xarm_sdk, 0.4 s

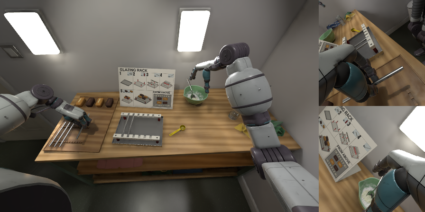R 741 -122 282, 0 0 -100, 82 57 0, 119, tips 21 -14 152, 30 130 154, 6 130 155. L 444 540 108, 0 1 -100, -14 99 1, 4, tips 22 -46 153, 34 -70 154, 9 -70 154. Base. Camera 110 13 726, 67 12 -73, 17 -99 0
right.set_servo_cartesian([741.1, -121.5, 282.0, 180.0, -0.1, 124.9])
right.set_gripper_position(850)
right.move_thumb(21.3, -13.5, 151.9)
right.move_index(29.9, 129.6, 153.6)
right.move_middle(5.8, 130.3, 154.5)
left.set_servo_cartesian([444.4, 539.5, 108.4, 179.2, -0.1, -172.1])
left.set_gripper_position(31)
left.move_thumb(21.8, -45.6, 152.9)
left.move_index(33.7, -70.4, 154.4)
left.move_middle(9.4, -70.1, 154.4)
base.move(0.0, 0.0, 0.0)

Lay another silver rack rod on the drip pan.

right.set_servo_cartesian([740.4, -121.3, 281.4, 180.0, -0.2, 124.9])
right.move_thumb(21.3, -13.4, 152.0)
right.move_index(30.0, 129.5, 153.6)
right.move_middle(5.7, 130.2, 154.5)
left.set_servo_cartesian([474.5, 428.3, 107.4, 179.8, 0.0, -172.6])
left.set_gripper_position(0)
left.move_thumb(24.0, -66.8, 145.3)
left.move_index(31.8, -60.3, 150.7)
left.move_middle(8.3, -59.7, 149.8)
